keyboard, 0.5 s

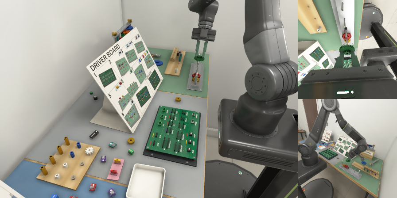R 258 427 903, -14 86 -49, 96 0 -27, 22. Camera 1372, 0 62 79, 100 -1 0

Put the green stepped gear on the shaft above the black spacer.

> d5 f31 w16 x22
